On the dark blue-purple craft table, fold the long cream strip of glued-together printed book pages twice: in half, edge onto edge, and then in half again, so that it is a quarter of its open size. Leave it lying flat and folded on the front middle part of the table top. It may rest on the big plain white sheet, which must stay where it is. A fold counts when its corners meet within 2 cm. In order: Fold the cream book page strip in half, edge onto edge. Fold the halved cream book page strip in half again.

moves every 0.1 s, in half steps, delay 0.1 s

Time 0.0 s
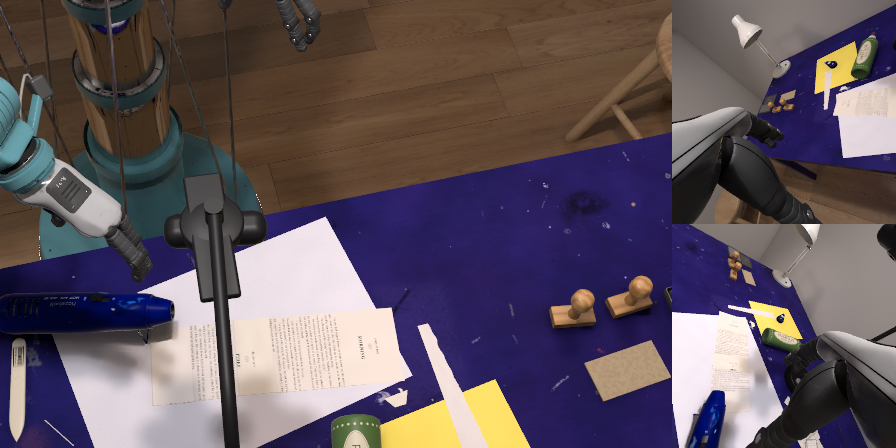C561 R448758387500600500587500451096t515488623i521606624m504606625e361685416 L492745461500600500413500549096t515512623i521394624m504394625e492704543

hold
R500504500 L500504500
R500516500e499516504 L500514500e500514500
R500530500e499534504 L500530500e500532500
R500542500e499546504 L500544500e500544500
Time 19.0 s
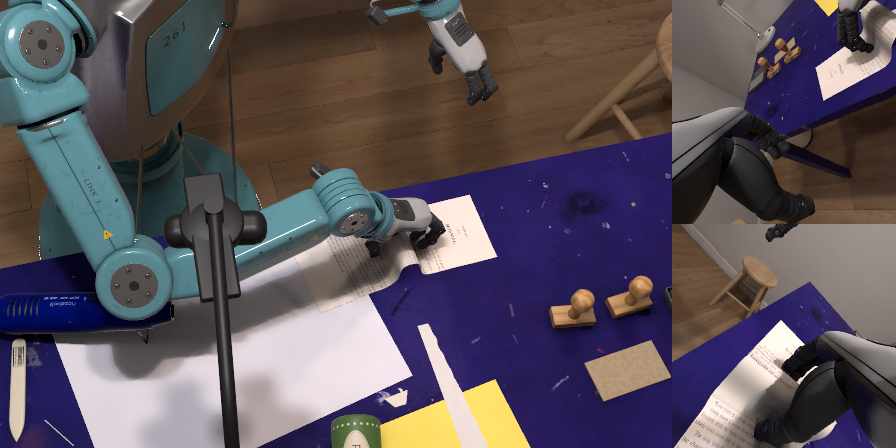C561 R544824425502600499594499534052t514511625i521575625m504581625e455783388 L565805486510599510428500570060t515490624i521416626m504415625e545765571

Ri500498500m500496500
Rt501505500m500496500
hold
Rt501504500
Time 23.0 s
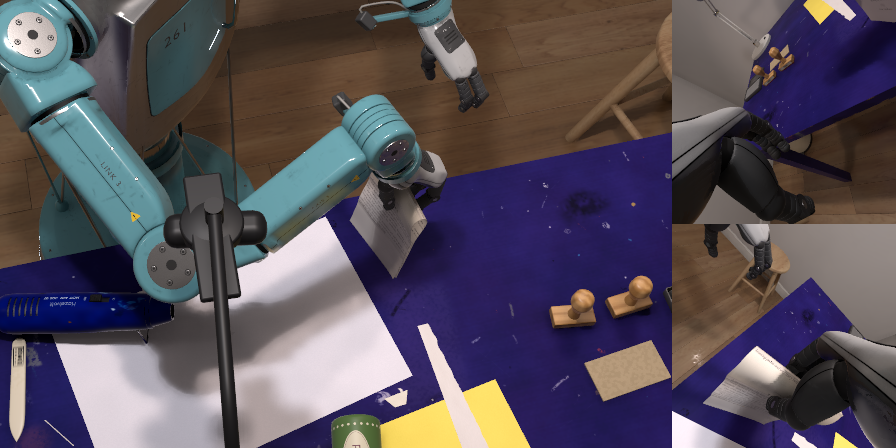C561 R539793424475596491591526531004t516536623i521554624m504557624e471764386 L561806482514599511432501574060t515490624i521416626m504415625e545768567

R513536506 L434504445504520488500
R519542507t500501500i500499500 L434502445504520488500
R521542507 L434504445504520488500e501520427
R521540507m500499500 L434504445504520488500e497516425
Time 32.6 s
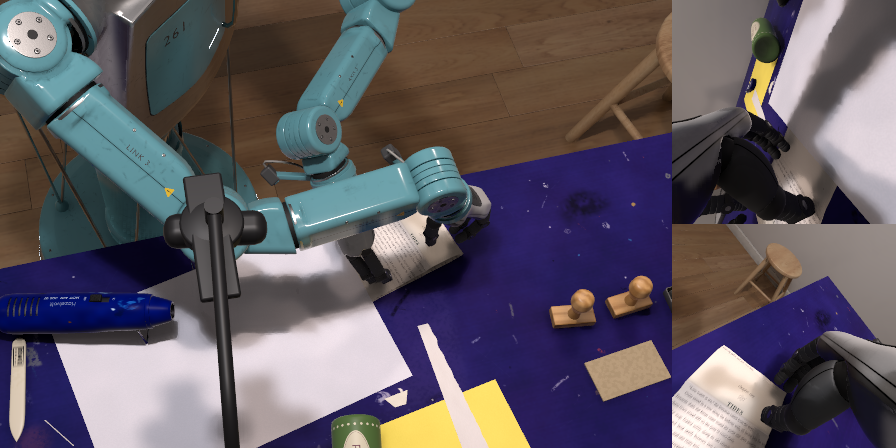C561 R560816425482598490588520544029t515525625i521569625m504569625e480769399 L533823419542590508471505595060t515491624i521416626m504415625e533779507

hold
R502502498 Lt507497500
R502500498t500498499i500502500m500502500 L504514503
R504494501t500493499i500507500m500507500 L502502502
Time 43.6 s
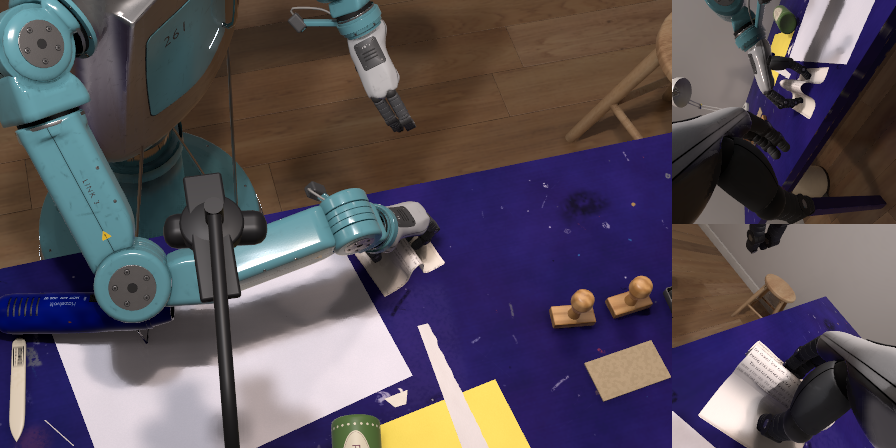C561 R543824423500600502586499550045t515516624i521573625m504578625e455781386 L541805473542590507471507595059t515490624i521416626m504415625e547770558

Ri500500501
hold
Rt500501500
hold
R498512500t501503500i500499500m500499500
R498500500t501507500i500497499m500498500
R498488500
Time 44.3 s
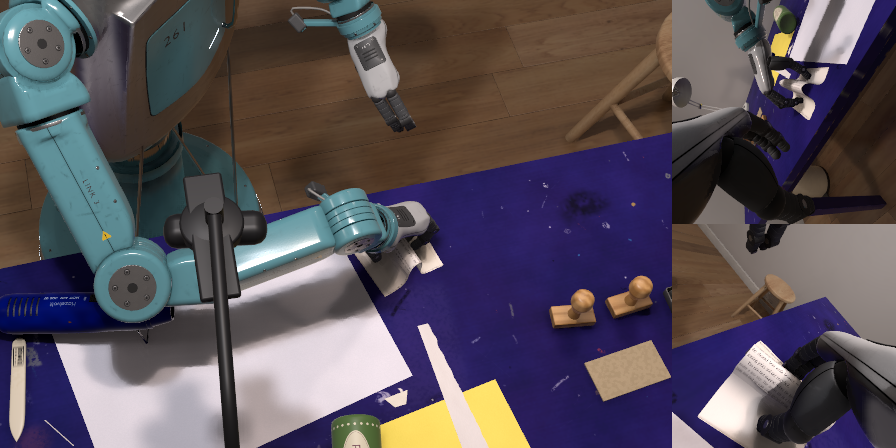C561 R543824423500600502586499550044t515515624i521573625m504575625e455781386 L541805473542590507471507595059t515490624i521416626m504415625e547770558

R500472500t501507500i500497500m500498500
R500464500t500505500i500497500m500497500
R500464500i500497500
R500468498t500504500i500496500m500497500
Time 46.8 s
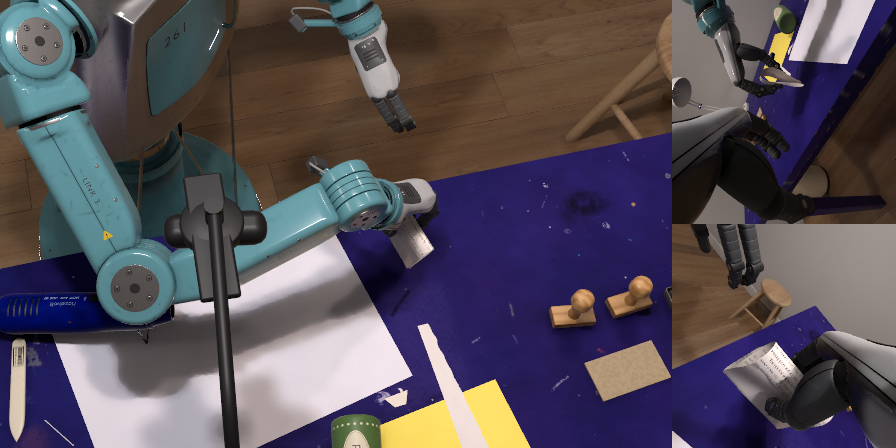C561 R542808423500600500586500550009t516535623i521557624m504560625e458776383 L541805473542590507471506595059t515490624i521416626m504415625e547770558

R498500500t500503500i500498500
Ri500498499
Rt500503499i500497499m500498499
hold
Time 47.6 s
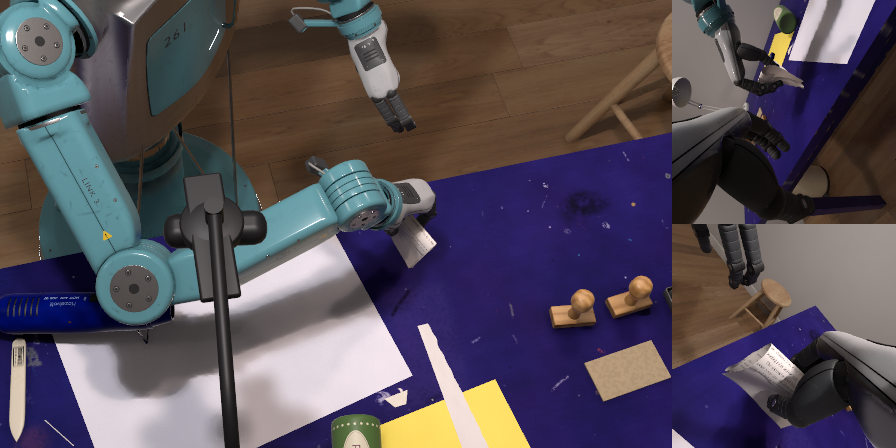C561 R542808423500600500586500550002t516538623i521554624m504557625e458776383 L541805473542590507471506595059t515490624i521416626m504415625e547770558

hold
Ri500499500
R498500500498500502500
R489500494497504508500
R476502484496510516500t500502500
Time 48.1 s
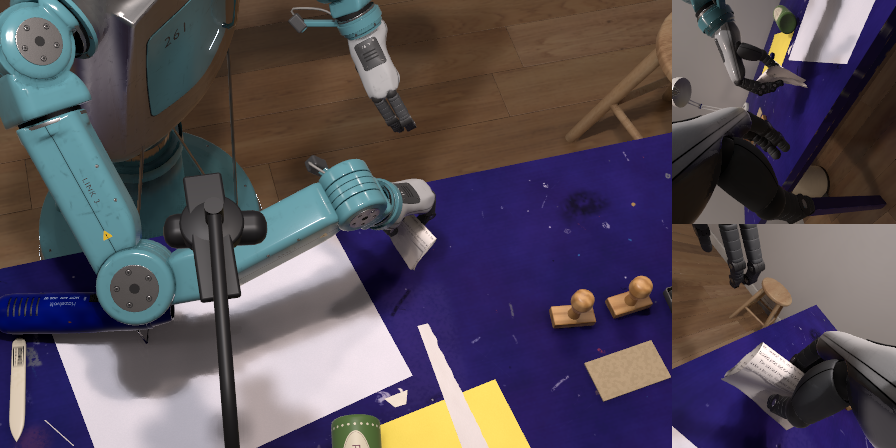C561 R542808423499600499586501550002t516538623i521553624m504556625e458776383 L541805473542590507471506595059t515490624i521416626m504415625e547770558

R460502472492516525500
R447502465489522535500m500499500 L498500498
R441504461488524541500i500498500 L490500488500502500500
R438506458487524543500 L480502475500506500500
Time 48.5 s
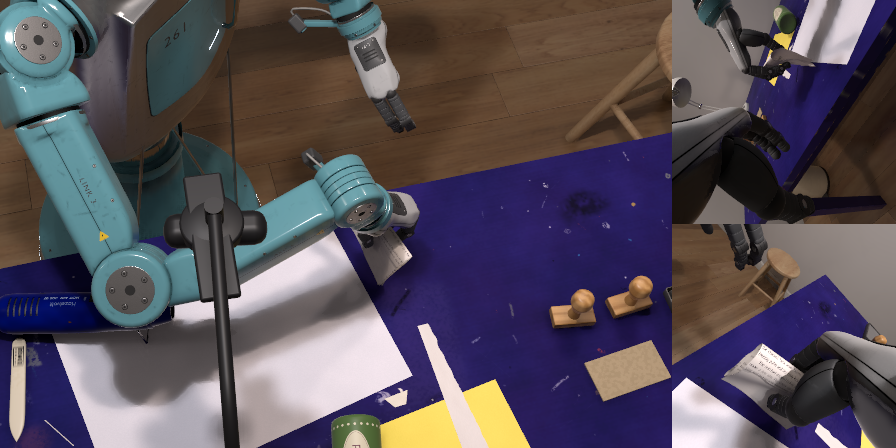C561 R531809417478597495590522538001t516539623i521554624m504556625e457773381 L541805473542590507471507595059t515490624i521416626m504415625e547770558

R438506456485524542500t500502499 L464504456500508500500
R438506458486526540500t500503499i500497499m500499499 L452504442500510500500e498520423
R442508459488526541500e502482490 L445504435500510500500e495520412
R449514462488522539500m500499500e504476488 L442504430500512500500e487520411
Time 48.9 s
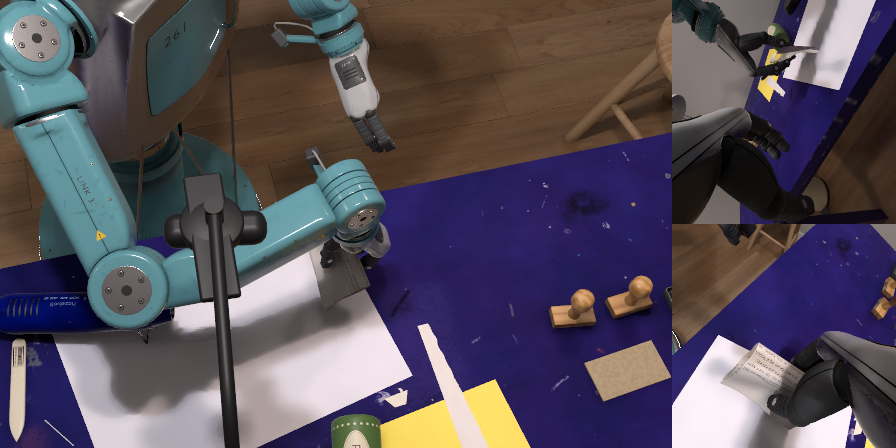C561 R517810408449586493584551518000t516539623i521553625m504555624e457770378 L532805463542590504477506597059t515490624i521416626m504415625e547774547

R472522473491516529500e509478493 L440504430500512500500e481518412
R492530485495510517500 L440504430500512500500
R509536493497504508500 L440504430500512500500
R518536499 L442504430500512500500
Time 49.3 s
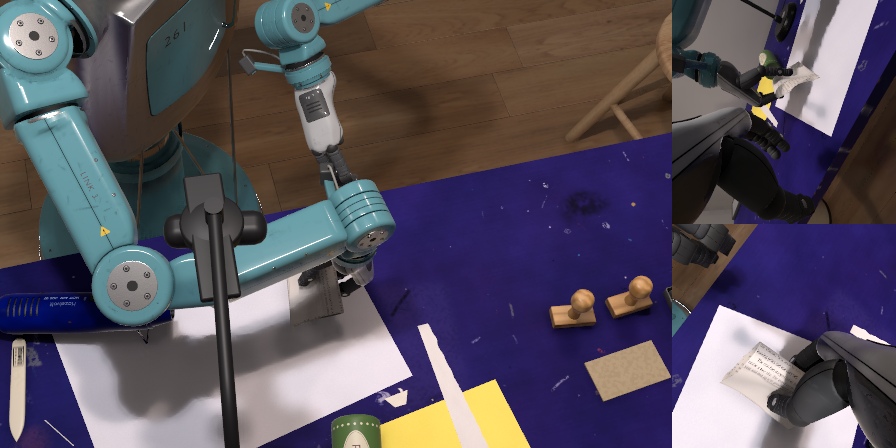C561 R511815402433574495574567506000t516539623i521553625m504555625e458766377 L520806448543590501485506599059t515490624i521416626m504415625e543777528

R520530501 L444502433498512500500
R516524502 L449502439498512500500e471500439
R510514502 L461504453500508502500e479496454
L474502470500506502500
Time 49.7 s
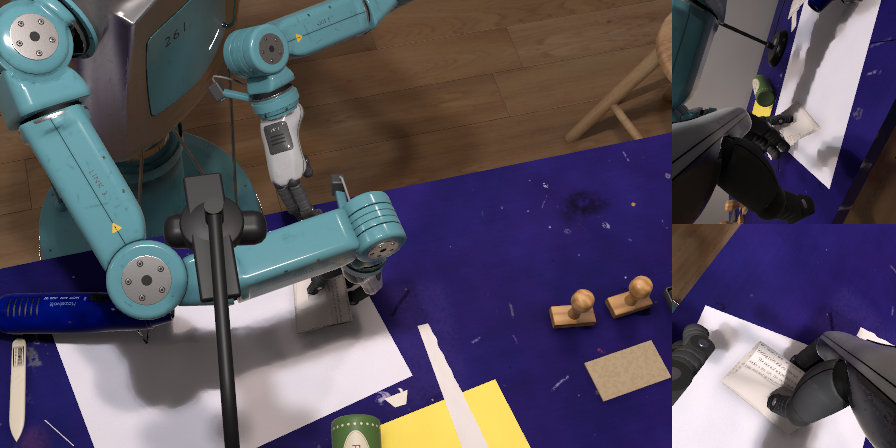C561 R515821403433574495574567506000t516539623i521553625m504555625e461768380 L508807434543590497493506600059t515490624i521416626m504415625e536779512

L488500486
L497500495
hold
hold
L498502484500498500500
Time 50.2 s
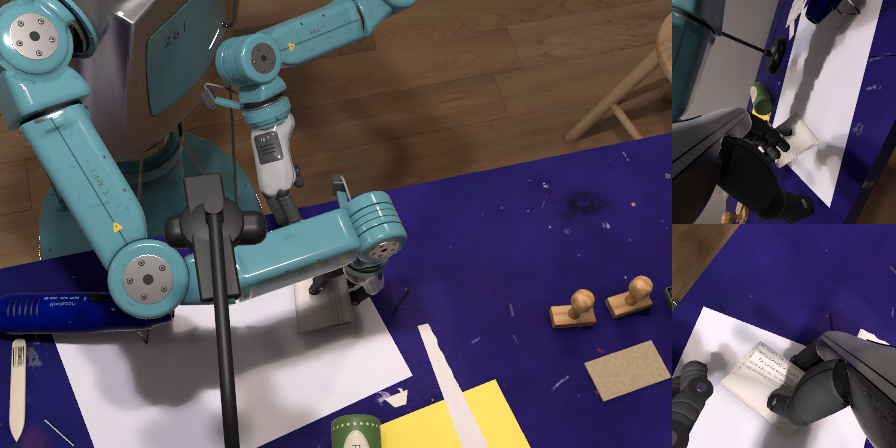C561 R515821403433574494574567506000t516539623i521553625m504555625e462768380 L506807431542590497495506600059t515490624i521416626m504415625e534779508

L498504463
L496506437500496500500
L494506418500494500500
L494506410498494500500
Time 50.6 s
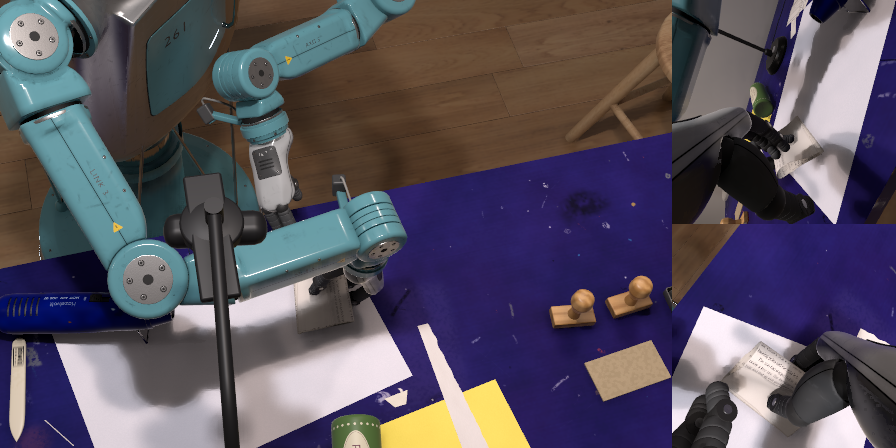C561 R515821403433574494574567506000t516539623i521553625m504555625e462768380 L505808424542591498493506600059t515490624i521416626m504415625e531778503

L495508412498494500500
L501518427e465484454
L506526448498498500500
L512534472498498500500
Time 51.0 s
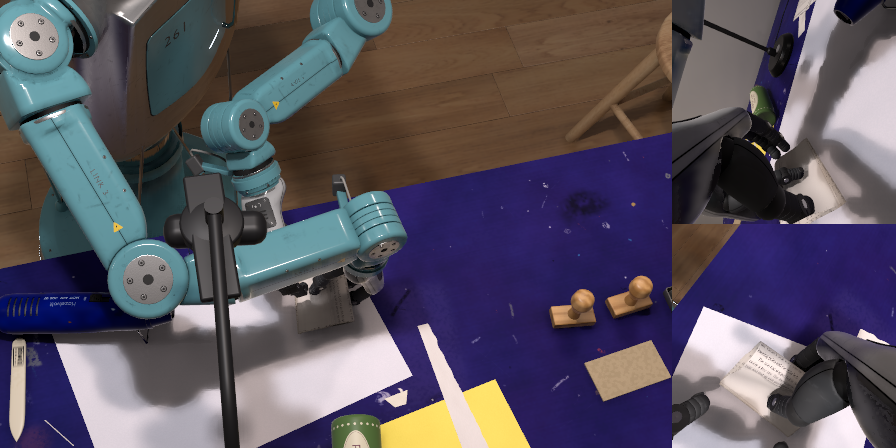C561 R515821403433574494574567506000t516539623i521553625m504555625e462768381 L505811406543590500489506599059t515490624i521416626m504415625e522775491

L516540488
L519540497
L518536501
L512528502
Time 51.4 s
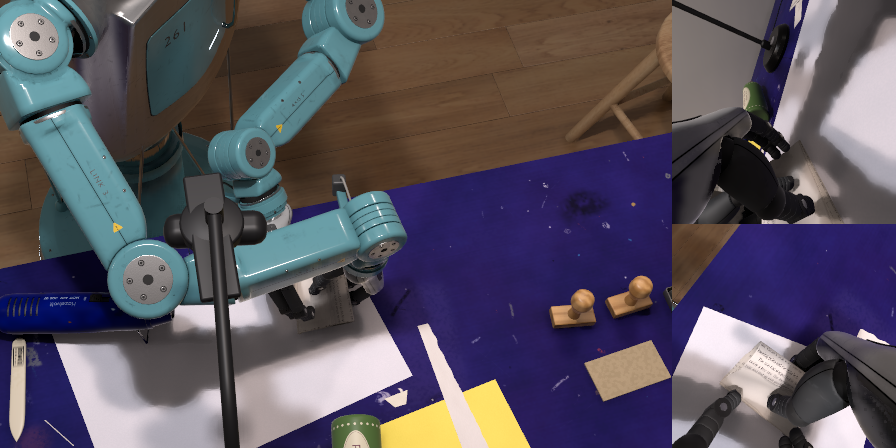C561 R515821403433574494574567506000t516539623i521553625m504555625e462768380 L508818402543590500488506599059t515490624i521416626m504415625e520776490

L506522501
L502520500
L500518502t500501500
R500500500 L500514502
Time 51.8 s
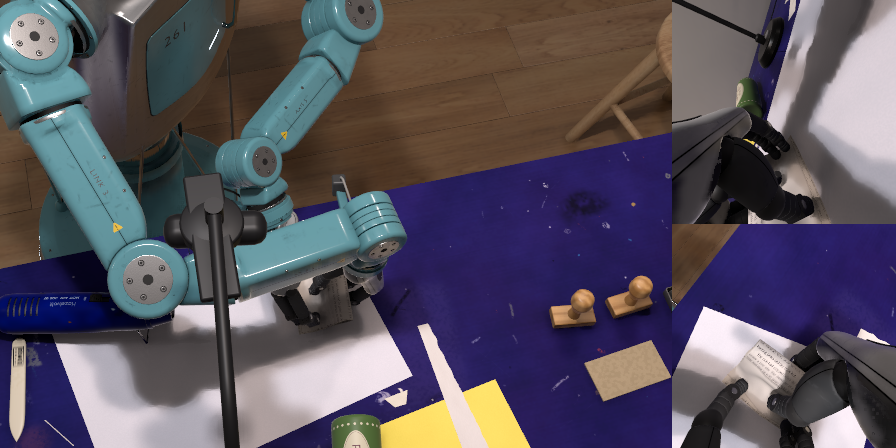C561 R515821403433574494574567506001t516539623i521553625m504555625e462768380 L509823402543590499488507599059t514490624i521416626m504416625e519778492

Lt503501500
hold
Lt505501501
R500498500i500497499 Lt505502501
R502490500t500494501i500506501m500507501 Lt506502501i501499500
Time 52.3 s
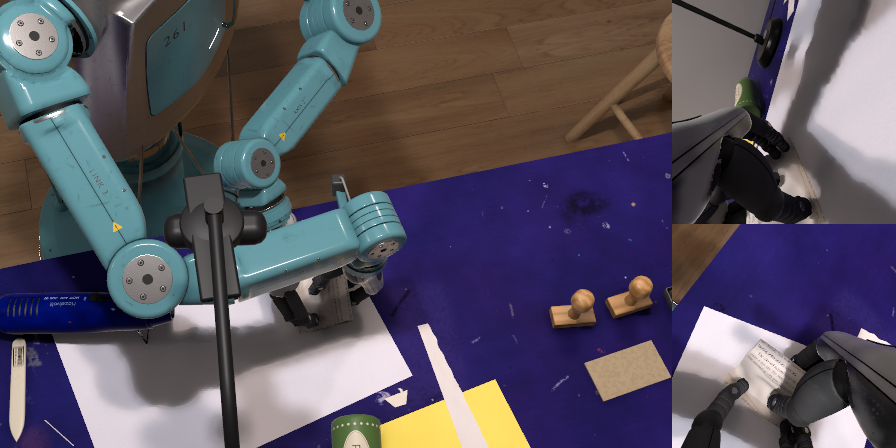C561 R515821403433574494574567506001t515539623i521553625m504555625e461768380 L509823402543590500488506599059t512490624i521416625m504416625e519778491

R502484498t500479502i500521502m500517501 Lm500500501
R504478499t500470502i499525501m500528501 Lt507502500
R506478501t500475501i500527499m500521500
R514478502501500494500t500485499i500521497m500515499 Lt508502500
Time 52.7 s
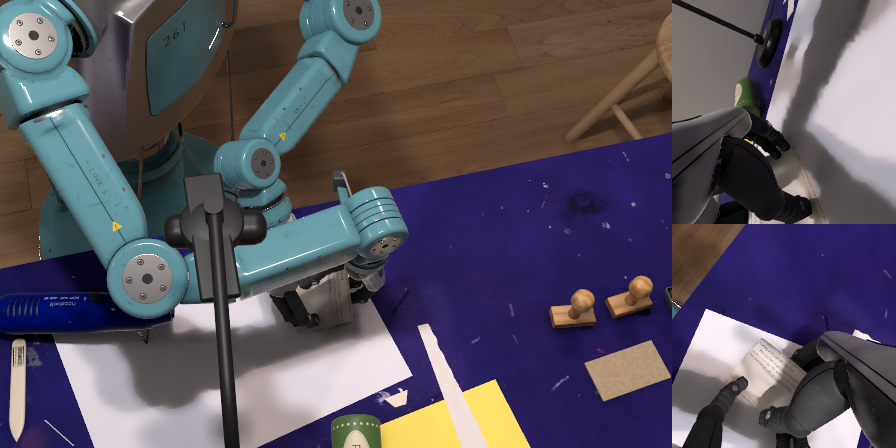C561 R516817403433574494574567506045t515516625i521576627m504577626e462767380 L509823402543590500488506599060t512490624i521416625m504415626e519778491

R524480502502500490500i500509498m500506499 Lm500500499
R530480501502500486500i500501500 Lt509502501
R534478501500500486500t500499500i500497501
R530474503500500484500 Lt509503501
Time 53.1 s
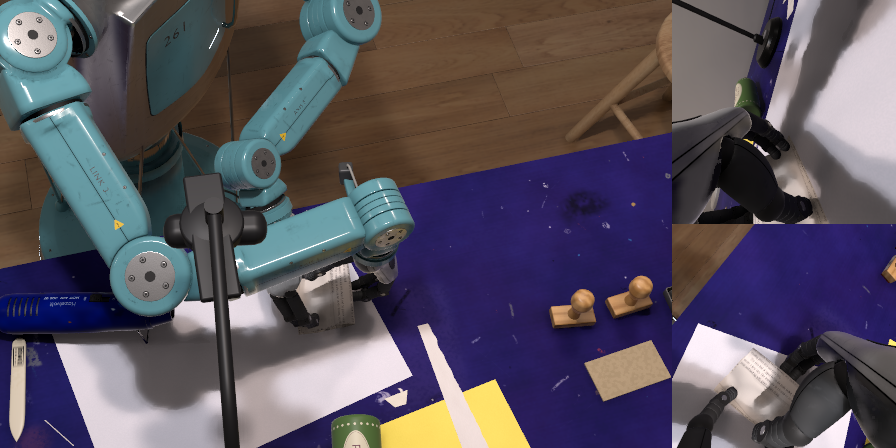C561 R521813403439579495579561506066t515507624i521589625m504587625e463766380 L509823402543590500488506599060t513490624i522415625m504416625e519778491

R520470501502500486500 Lt510503500
R502472498501500492500
R488476498 Lt510503500
R488486498 Li499500500
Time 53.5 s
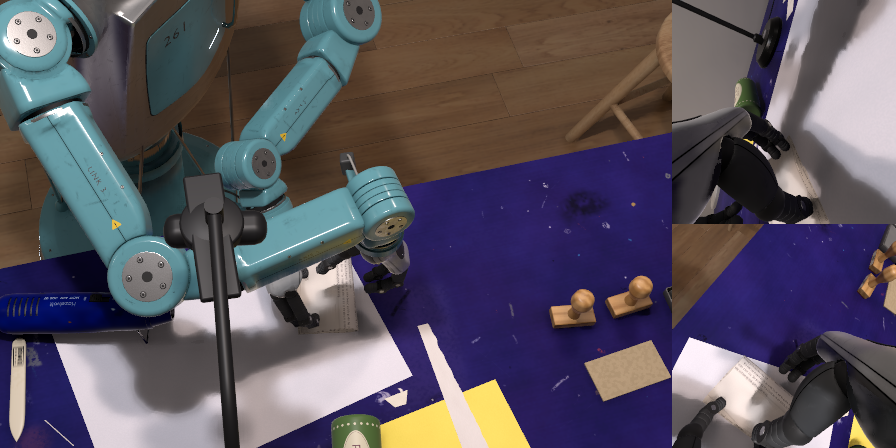C561 R524807403446584495584554507065t515506624i521587626m504587625e463764379 L509823402543590500488506599060t514490624i522415625m504415625e519778491

Lt511503500
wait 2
Lt511503501
R500504500t500506500i500495500m500494500
R498508500498500498500t500511500i500489500m500489500
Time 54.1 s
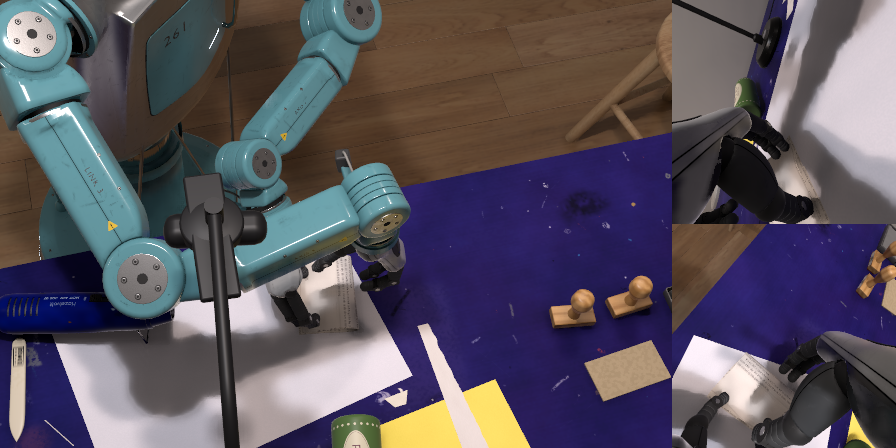C561 R523806403446584495584554507065t515507624i521587626m504587625e462763378 L509823402543590500488506599060t514490624i521415625m504415625e519778491

R496514499t500512500i500489500m500488500 Lt512503500
R496514499498500498500t500511500i500488500m500488500
R496514501499500496500t500509500i500495500m500495500
R496516501t500502500i500495500m500496500
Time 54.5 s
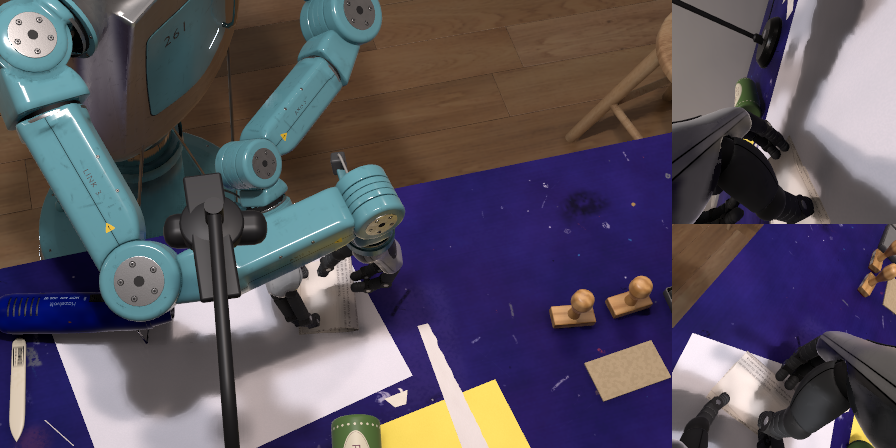C561 R522809403447585494585553506037t515520624i521573626m504572625e461765378 L509823402543590500488505599060t514490624i521415625m504415625e519778491

R496516499498500498500t500503500
R498514500498500498500t500505499i500494499m500497499
R496514501499500496500t500501500i500499500m500499500 Lt512503500
R496516499t499500500
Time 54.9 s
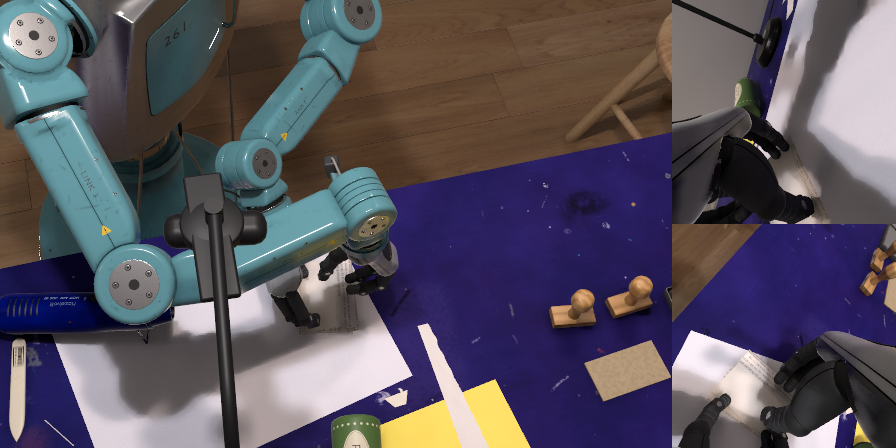C561 R521812404449586494586551505028t515525624i521568625m504569625e459766378 L509823402543590500488505599060t515490624i521415625m504415625e519778491

R496518499t500499500
R496520499
R496520499
R494518499
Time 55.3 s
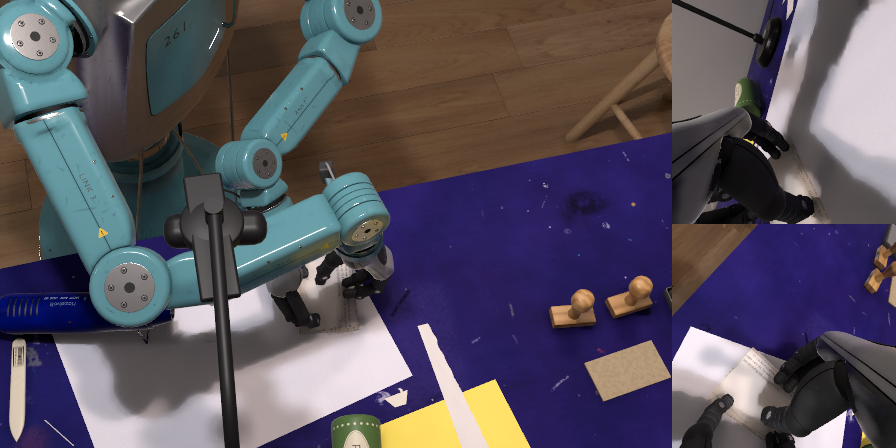C561 R520815404450586493586550505030t515524624i521569626m504569625e457768378 L509823402543590500488505599060t515490624i521415625m504415625e519778491

R492516499 Lt513504500
R490514498
R490514498 Lt513504501
R490514498
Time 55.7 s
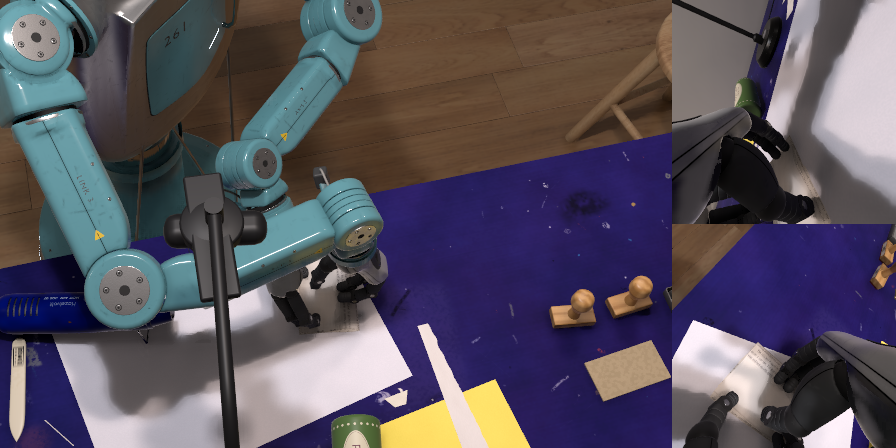C561 R518819404450586493586550505030t515524624i521569626m504569625e455769377 L509823402543590500488505599060t515491624i521415625m504415625e519778491

R492514499
R494512499
R496510499 Lt504499500i500503500m500501500
R498506500500500500500 Lt501491499i500507500m500504500
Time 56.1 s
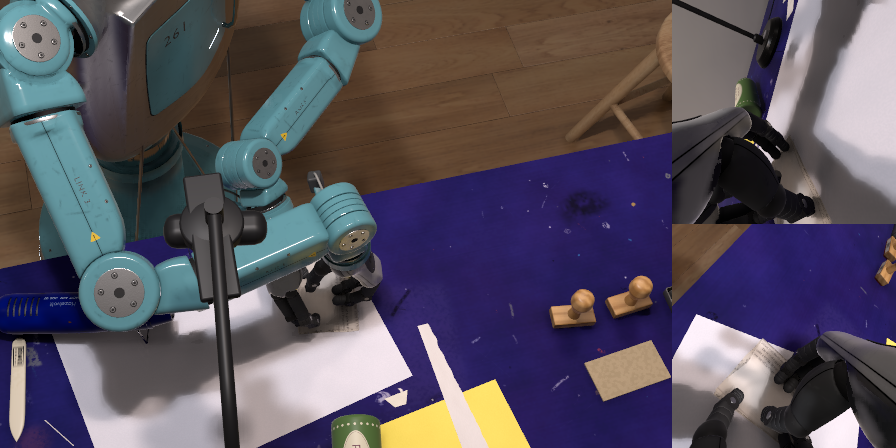C561 R517821403450587493587550505030t515524624i521569626m504569625e454770377 L509823402543590500489505599060t515490625i521415625m504416625e519778491

Rm500501500 Lt501484498i500511499m500506499
R498506498 Li500510499m500506499
Ri500501500 Lt503489499m500505500
Lm500504501
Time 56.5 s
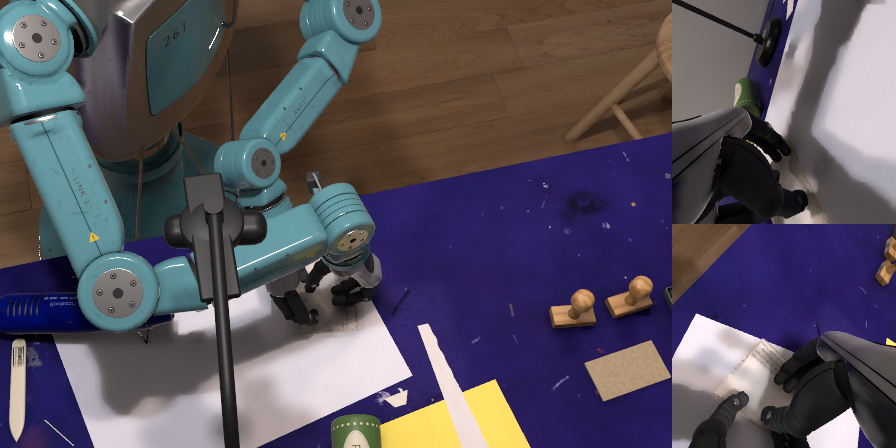C561 R517821403451587493587549505029t515524624i521568625m504568625e453771377 L509824402543590500488506599043t512481624i520424625m504422624e519778491

Lt503498500m500504500
Lt503499500i501503500m500503500
R500498500i500502500m500502500 Lt503500500
R500488500e505488495 Lt503501501
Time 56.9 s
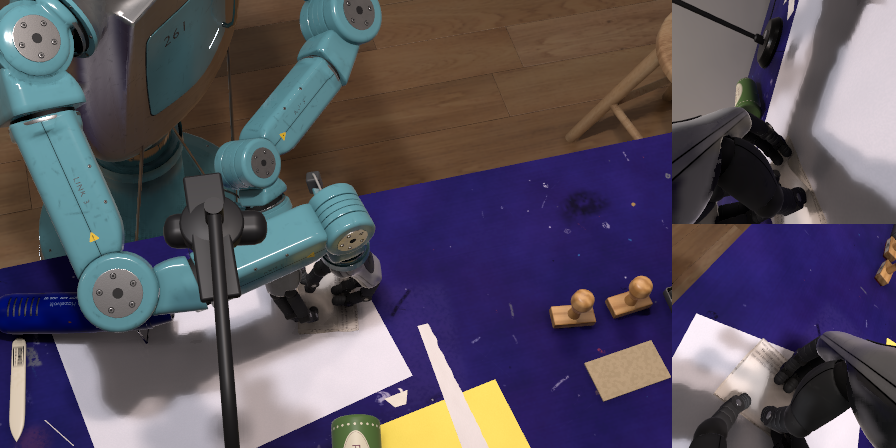C561 R517821403451587493587550505029t515524624i521568625m504568625e453771377 L509824402543590499488507599039t512480623i521425625m504426625e519778492

R502478498
R502474498i500499500m500501501
R505478505i500499500m500500501
R509488518m500499500
